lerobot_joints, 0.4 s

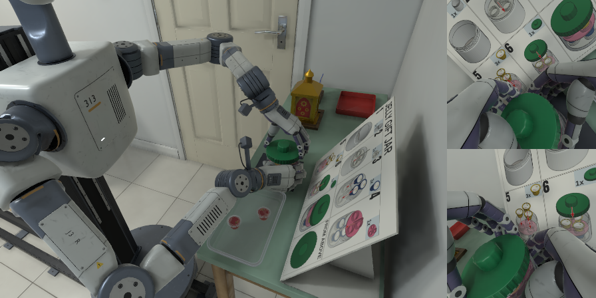R joints 44 21 -67 98 -165 34 -72, 570 120 48, 7 88 -46, 100 -7 1, 87, tips 12 -9 124, 20 95 125, 3 92 125, -12 86 122, -28 90 109. L joints 80 48 -86 111 53 -66 56, 568 143 86, 0 0 -100, -97 25 0, 96, tips 9 12 123, 22 -100 125, 5 -100 125, -13 -93 122, -28 -93 108. Torso joints 604. Base. Camera 567 -510 602, -22 76 -61, 97 22 -8
{"right_j1.pos": 44.1, "right_j2.pos": 21.5, "right_j3.pos": -66.6, "right_j4.pos": 97.6, "right_j5.pos": -164.6, "right_j6.pos": 34.0, "right_j7.pos": -72.2, "right_grip.pos": 91, "right_thumb_x.pos": 12.2, "right_thumb_y.pos": -8.9, "right_thumb_z.pos": 123.8, "right_index_x.pos": 19.7, "right_index_y.pos": 95.1, "right_index_z.pos": 125.2, "right_middle_x.pos": 3.4, "right_middle_y.pos": 92.0, "right_middle_z.pos": 125.3, "right_ring_x.pos": -12.2, "right_ring_y.pos": 85.7, "right_ring_z.pos": 121.7, "right_little_x.pos": -27.6, "right_little_y.pos": 89.5, "right_little_z.pos": 108.7, "left_j1.pos": 80.2, "left_j2.pos": 47.7, "left_j3.pos": -85.6, "left_j4.pos": 111.5, "left_j5.pos": 53.0, "left_j6.pos": -66.3, "left_j7.pos": 55.5, "left_grip.pos": 100, "left_thumb_x.pos": 9.4, "left_thumb_y.pos": 11.7, "left_thumb_z.pos": 122.6, "left_index_x.pos": 21.5, "left_index_y.pos": -99.7, "left_index_z.pos": 124.6, "left_middle_x.pos": 4.6, "left_middle_y.pos": -99.8, "left_middle_z.pos": 125.0, "left_ring_x.pos": -13.4, "left_ring_y.pos": -93.4, "left_ring_z.pos": 121.5, "left_little_x.pos": -27.7, "left_little_y.pos": -92.6, "left_little_z.pos": 108.0, "t1.pos": 603.6, "forward.pos": 0.0, "left.pos": 0.0, "turn_left.pos": 0.0}

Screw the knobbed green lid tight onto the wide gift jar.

{"right_j1.pos": 45.0, "right_j2.pos": 21.4, "right_j3.pos": -67.5, "right_j4.pos": 97.0, "right_j5.pos": -163.1, "right_j6.pos": 33.1, "right_j7.pos": -72.9, "right_grip.pos": 100, "right_thumb_x.pos": 17.5, "right_thumb_y.pos": -31.4, "right_thumb_z.pos": 111.1, "right_index_x.pos": 21.0, "right_index_y.pos": 119.0, "right_index_z.pos": 116.2, "right_middle_x.pos": 4.3, "right_middle_y.pos": 118.0, "right_middle_z.pos": 119.2, "right_ring_x.pos": -12.3, "right_ring_y.pos": 114.9, "right_ring_z.pos": 117.2, "right_little_x.pos": -27.3, "right_little_y.pos": 113.5, "right_little_z.pos": 95.6, "left_j1.pos": 79.8, "left_j2.pos": 47.9, "left_j3.pos": -85.8, "left_j4.pos": 111.7, "left_j5.pos": 53.0, "left_j6.pos": -64.9, "left_j7.pos": 54.5, "left_grip.pos": 85, "left_thumb_x.pos": 13.1, "left_thumb_y.pos": -28.5, "left_thumb_z.pos": 126.5, "left_index_x.pos": 22.0, "left_index_y.pos": -73.5, "left_index_z.pos": 126.2, "left_middle_x.pos": 4.6, "left_middle_y.pos": -84.8, "left_middle_z.pos": 126.0, "left_ring_x.pos": -13.2, "left_ring_y.pos": -90.5, "left_ring_z.pos": 121.8, "left_little_x.pos": -27.7, "left_little_y.pos": -93.2, "left_little_z.pos": 107.7, "t1.pos": 603.4, "forward.pos": 0.0, "left.pos": 0.0, "turn_left.pos": 0.0}
